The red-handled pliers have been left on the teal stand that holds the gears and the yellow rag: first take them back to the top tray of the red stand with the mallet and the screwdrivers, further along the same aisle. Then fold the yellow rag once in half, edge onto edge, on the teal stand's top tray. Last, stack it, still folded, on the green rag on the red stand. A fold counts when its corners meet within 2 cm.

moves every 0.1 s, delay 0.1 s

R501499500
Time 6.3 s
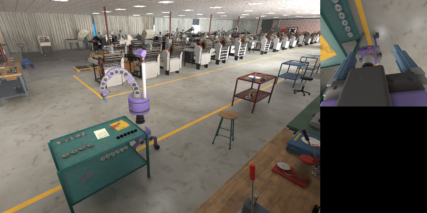C525 R292752831500600500441500581094e330643840

R505500495500499500500
R512503486500498500497
R520507475500497500500
R527511466500496500500
R531513461500496500500
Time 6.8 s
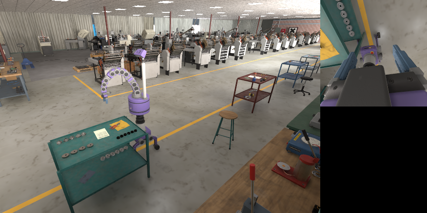C525 R297755823500600500438500579091e332644836

R532513459500495501495
R531513459500495500500
R531514459500495500500
R531514460499495500500
R532514460499495500496
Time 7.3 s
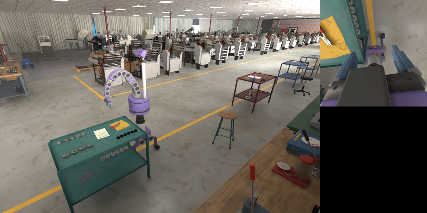C525 R314763800499600501431499573086e342649817

R532514460499495499500
R531514460500495499500
R531514460500495500500
R532515460499495500496
R531514460499495500500
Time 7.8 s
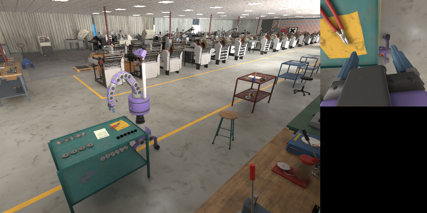C525 R331771778499600501425499566078e354655798

R530513460499495500500
R529513461499495500500
R527513463499495499497
R522510470499497499500
R516507480499498500500
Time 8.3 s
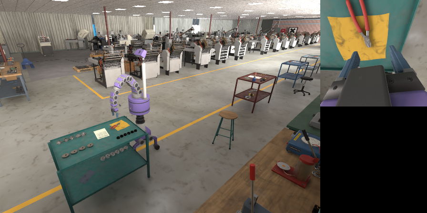C525 R347779757500600501419499559075e367664781

R510503489499498500500
hold
R500499501499500499500
hold
hold
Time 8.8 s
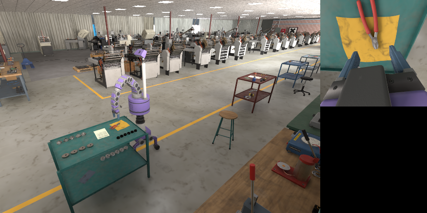C525 R351781753500600500418500558075e370666777

hold
hold
R500497502
hold
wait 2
R498508497
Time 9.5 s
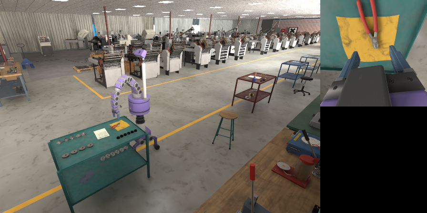C525 R351780753500600500418500558075e370666778

R495519493500499500500
R492531489500497500500
R491537488499497500500
R494538491499498500500
R496533495
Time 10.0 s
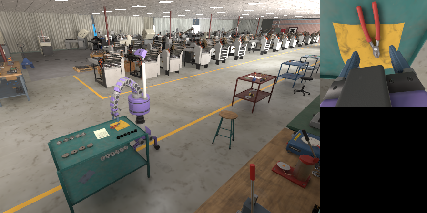C525 R348793748500600501417500555075e365678772

R499526499
R499517500
R500509501
R500502501
hold
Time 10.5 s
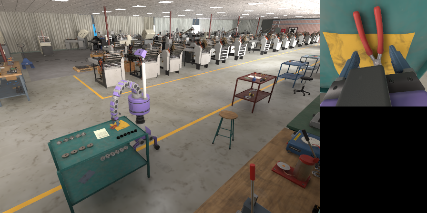C525 R346806747500600500416500555075e362689769

hold
hold
R500501502
R500503502499499501500
R500504501
R500504501
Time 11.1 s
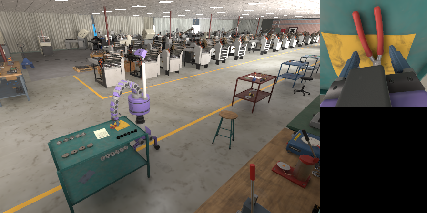C525 R346807747500600499416500554075e362690769

R500504501500500500500
R500504501
R500504501
R500504501
R500504501
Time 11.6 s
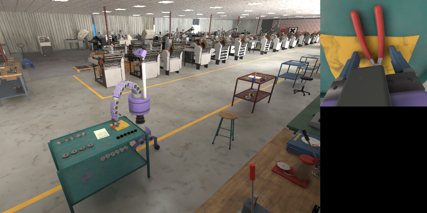C525 R346811747500600500416500554075e361693769

R500498501
R500498501500500500497
hold
hold
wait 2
R500497501
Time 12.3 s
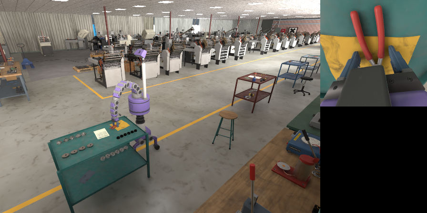C525 R346811747500600500416500554072e361693769

R500496501500500500490
R500497501500500500460
R500498501500500500460
R500498501500500500460
R500498501500500500460
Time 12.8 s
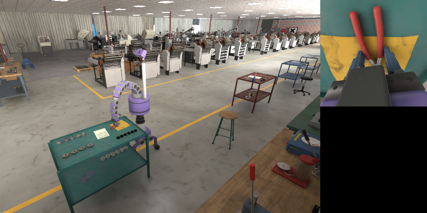C525 R346810747500600500416500554049e361693769

R500498501500500500490
R501497501500500500490
R501492501499500500490
R500485501499501500500
R500474502500507500500
R500464502500513500500
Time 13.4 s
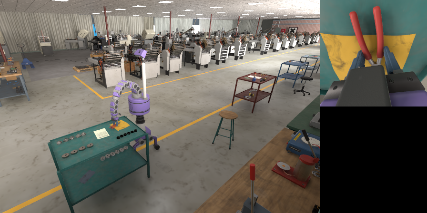C525 R346806746500600499417500555048e361690769

R501455502500517500500
R501449502501519500500
R501449502501519500500
R500453502501519500500
R500462502500520500500
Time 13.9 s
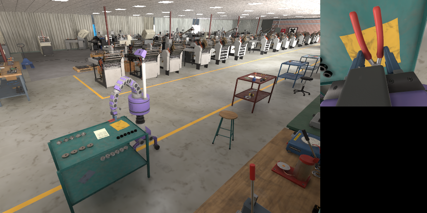C525 R347782746499600499438500579048e367671774

R500472502500518499500
R500485502500511499500
R500495502500504500500
hold
hold
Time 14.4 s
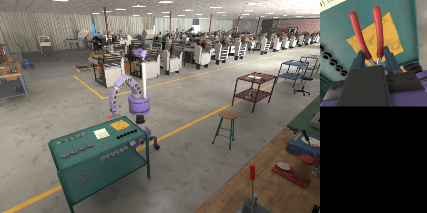C525 R346773747500600499456500590048e370663777

B499500500
B492499500
B479497500
B464495500
B452494500
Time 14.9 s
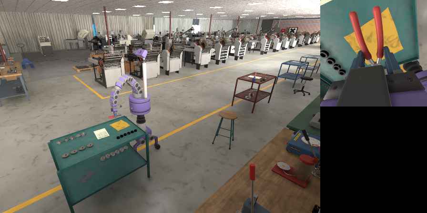C525 R351773750500600500456500590048e373663780

B445493501
B443493501
B446493500
B453494500
B464496501
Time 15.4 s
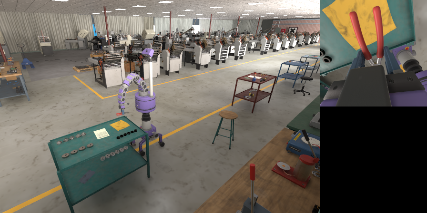C525 R372773771500600499456500590048e393663799

B479498501
B492500501
B493501503
B486501507
B477501511
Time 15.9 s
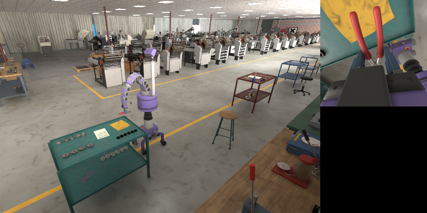C525 R380773775500600500455500589048e402663806

B469502516
B460503520
B453503523
B447503525
B441503528
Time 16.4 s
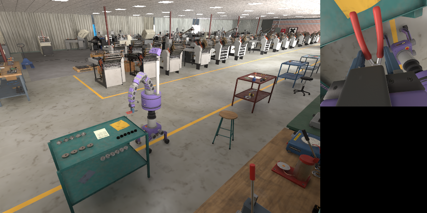C525 R406773783500600500449500586048e424663814

B437503531
B433504533
B430504534
B429504535
B429503535
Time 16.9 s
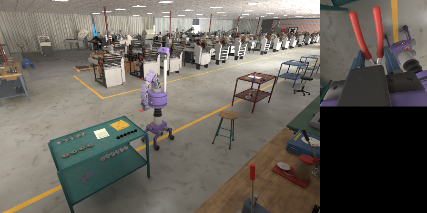C525 R449773799500600500439500579048e462663831

B429503535
B430504534
B433504532
B438503530
B442503529
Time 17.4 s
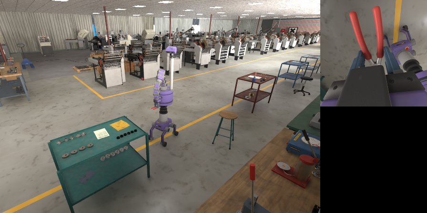C525 R493773821500600499430500571048e501663855

B448503526
B454503522
B461503519
B469502515
B478501511
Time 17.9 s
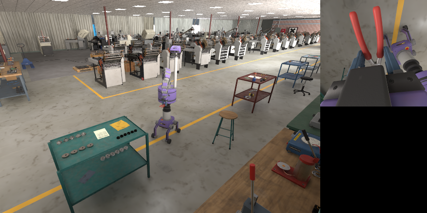C525 R520773840500600499424500565048e528663876

B486501507
hold
B495502503
B490505505
B483510509
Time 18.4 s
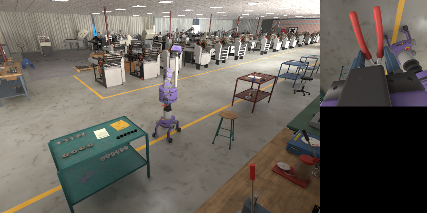C525 R526773844500600500422500563048e535663881

B475514513
B468517517
B461520520
B455523523
B450525525
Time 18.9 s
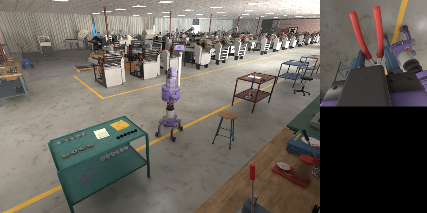C525 R551773854500600500419500558048e554663891

B445527528
B441529530
B439531531
B437532532
B436532533
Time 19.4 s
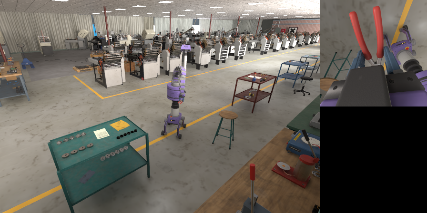C525 R593773876500600499413500549048e591663912

B436532533
B437531533
B438530532
B441529530
B445528528
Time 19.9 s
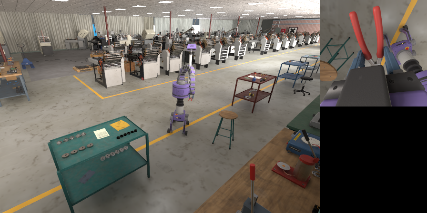C525 R637773906500600499408500538048e630663942

B450526526
B455523523
B461520520
B467516517
B474513514
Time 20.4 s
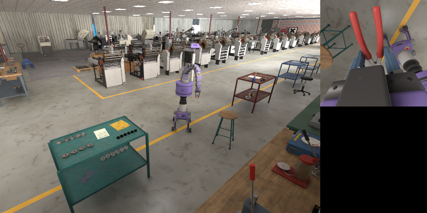C525 R666773931500600499405500530048e658663967

B482510510
B489506506
B495503502
B496504502
B493510506
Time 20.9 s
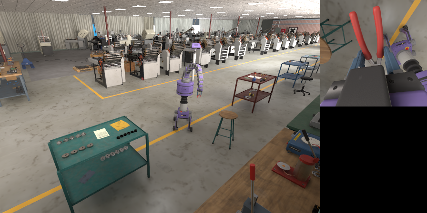C525 R674773939500600499404500528048e667663976

B487517511
B481525515
B476531518
B471536521
B467539525
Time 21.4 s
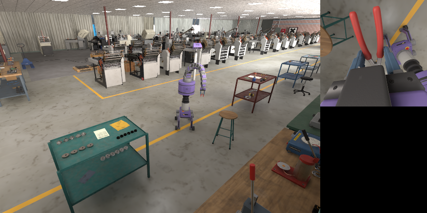C525 R693773949500600499403501523048e683663985

B463543528
B460547530
B457551531
B455553533
B454554534
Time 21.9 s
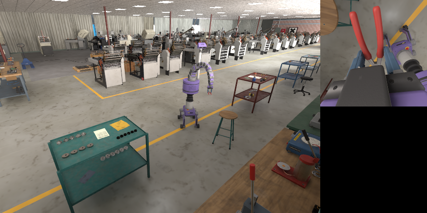C525 R733773976500600500401500512048e717663999

B454554535
B454554534
B455553534
B457552532
B459549531
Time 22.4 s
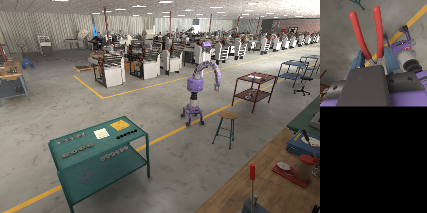C525 R776773999500600499400500499048e755663999

B461545529
B465541526
B470537523
B474532519
B479526516
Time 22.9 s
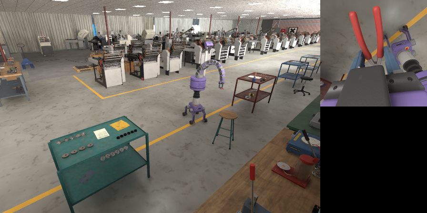C525 R805773999500600499401500489048e782663999

B484519512
B490513508
B495506504
B498504503
B498508504
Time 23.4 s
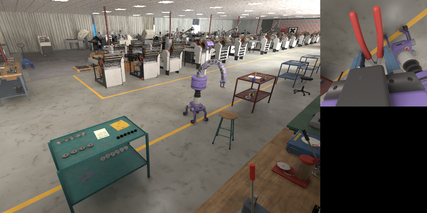C525 R814773999500600500401500486048e791663999

B496517508
B493526512
B491535516
B489541520
B487547523
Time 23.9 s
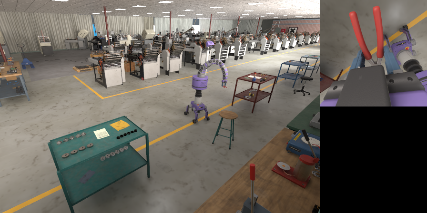C525 R829772999501600500402501482048e804663999

B485552526
B484556528
B483560530
B481564532
B480567534
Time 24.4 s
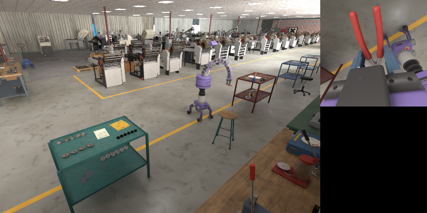C525 R864773999501600500404500472048e834663999

B480569534
B480569534
B480568534
B481566533
B482563532
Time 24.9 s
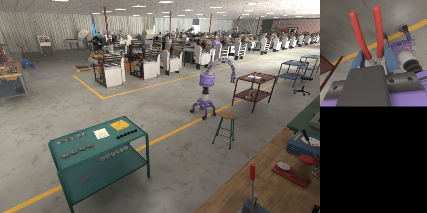C525 R902773999500600500409500460048e869663999

B482560530
B484556528
B486551525
B488544522
B489537518
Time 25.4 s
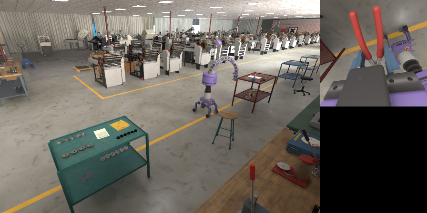C525 R929773999500600500413500450048e894663999

B491530515
B494523511
B496514507
B498506504
B500505503
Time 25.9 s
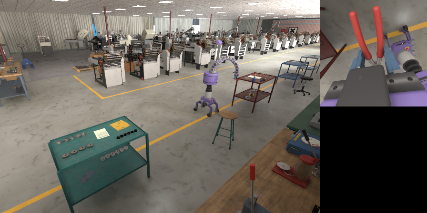C525 R939773999500600500415500447048e904663999

B502510505
B504519509
B505529513
B505537516
B506544520
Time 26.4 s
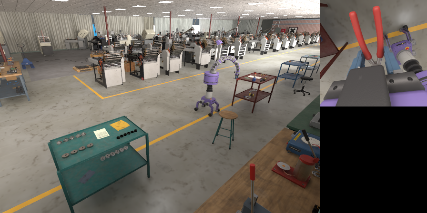C525 R947772999501600500417501444048e913663999

B507550524
B508555527
B508559529
B508564530
B509567532
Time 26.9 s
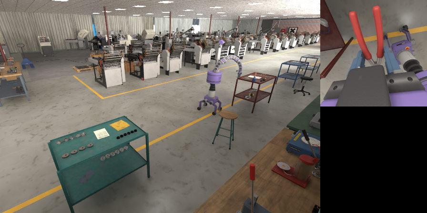C525 R975773999501600500423500436048e938663999

B509570533
B509571534
B509571534
B509569533
B509567532
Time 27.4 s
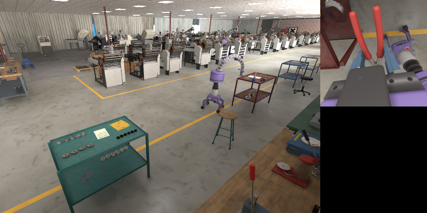C525 R999773999501600500432500427048e967663999

B508564531
B508560529
B507555526
B507549523
B506542520
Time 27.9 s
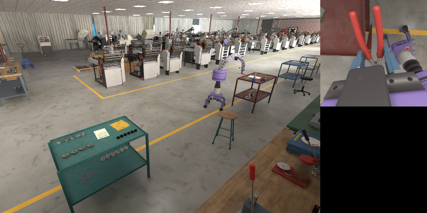C525 R999773999500600500440500420048e989663999

B505534516
B503526512
B502518509
B502510505
hold
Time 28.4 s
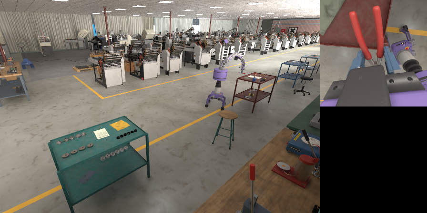C525 R999773999500600500444500417048e998663999

hold
hold
hold
hold
R506507498500503500500
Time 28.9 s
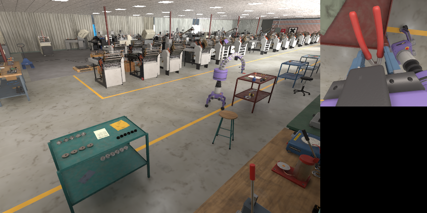C525 R999773999501600500444500417048e999663999

R514516493500506500500
R523526487500510500500
R529531484500512499500
R530537483500513499500
R530537483501513498500
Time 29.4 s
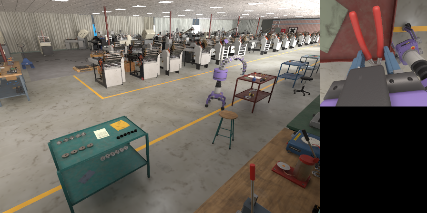C525 R999786999499600499432499427048e999675999

R525537487501510498500
R516536491500507498500
R506530495
R502522498
R499516499
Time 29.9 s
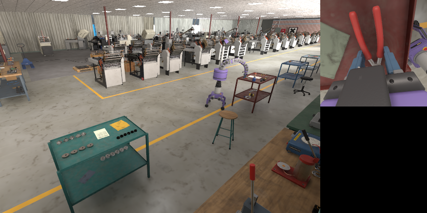C525 R999805999500600500422500437048e999697999

R499511499
R499505499
hold
hold
R498498500500500500523
hold
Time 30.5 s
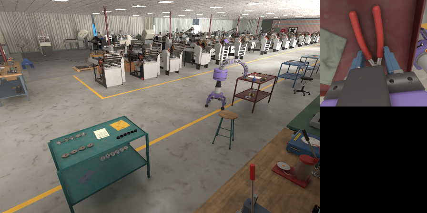C525 R999810999500600500422500437048e999702999

hold
R499499499
hold
hold
R499496500
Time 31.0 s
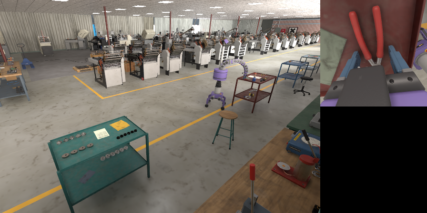C525 R999810999500600500422500437071e999702999

R499487500
R498477499
R497464497
R493457493500499500491
R482462484500496500500
